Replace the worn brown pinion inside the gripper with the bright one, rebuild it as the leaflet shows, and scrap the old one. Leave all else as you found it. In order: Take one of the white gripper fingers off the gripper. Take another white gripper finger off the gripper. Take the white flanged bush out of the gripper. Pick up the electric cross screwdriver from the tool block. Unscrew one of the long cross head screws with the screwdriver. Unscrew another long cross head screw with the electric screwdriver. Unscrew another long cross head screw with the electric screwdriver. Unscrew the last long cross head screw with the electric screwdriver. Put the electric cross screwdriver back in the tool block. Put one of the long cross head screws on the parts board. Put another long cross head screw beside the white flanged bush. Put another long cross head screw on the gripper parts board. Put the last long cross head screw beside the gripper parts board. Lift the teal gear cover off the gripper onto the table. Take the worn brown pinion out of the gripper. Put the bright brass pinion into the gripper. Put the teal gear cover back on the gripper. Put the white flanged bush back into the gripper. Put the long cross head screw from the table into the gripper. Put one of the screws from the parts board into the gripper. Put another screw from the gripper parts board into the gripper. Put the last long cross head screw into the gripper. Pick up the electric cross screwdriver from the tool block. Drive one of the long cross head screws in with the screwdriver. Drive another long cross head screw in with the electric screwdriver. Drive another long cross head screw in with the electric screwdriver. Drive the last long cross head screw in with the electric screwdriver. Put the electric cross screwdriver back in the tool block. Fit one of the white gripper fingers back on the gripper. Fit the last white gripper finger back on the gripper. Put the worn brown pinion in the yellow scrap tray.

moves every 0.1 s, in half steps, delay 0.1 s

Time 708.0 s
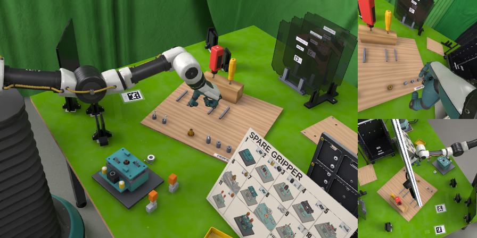C541 R528720525486599506595512529028t516518607i516576608m507544574r490540566l478539560e434678497

R496450500e501430503
R494452499e501430503
R494454499e501430503
R496450500500500500500e501428503
R494450499e503432504
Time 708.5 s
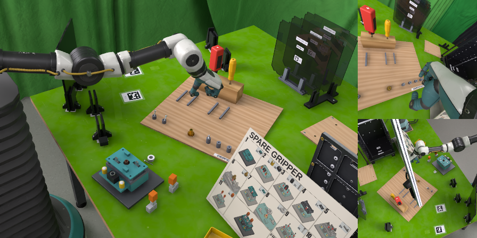C541 R528708525486599506595512529028t516518607i516576608m507544574r490540566l478539560e434662497

R494454499e501436503
R494460499e501436503
R493468501e502442505
R493478501e501464503
Re502486501
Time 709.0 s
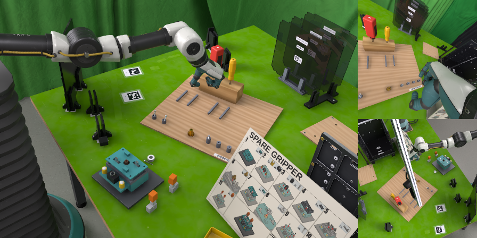C541 R528699525486599506595512529028t516518607i516576608m507544574r490540566l478539560e434646498

hold
hold
hold
hold
hold
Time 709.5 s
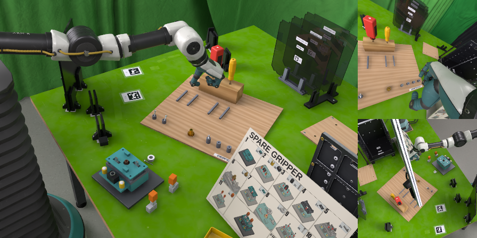C541 R528699525486599506595512529028t516518607i516576608m507544574r490540566l478539560e434645498

Rt501499501i500502503m499500502
Rt502494510i500509512m499502516
Rt502484516i503520517m498515537
Rt500476514i504525512m499547546
Rt499478506i506517504m501558533
R494494499i505507500m502542513
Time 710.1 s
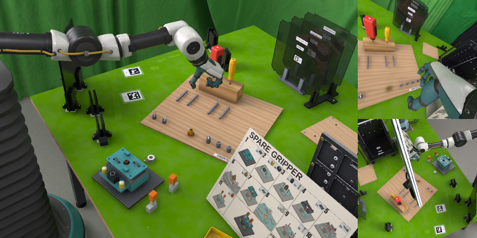C541 R528699525486599506595512529062t518502623i518598625m504559612r490540566l478539560e434645498

Rt498494499i504502500m502522501
hold
hold
hold
hold
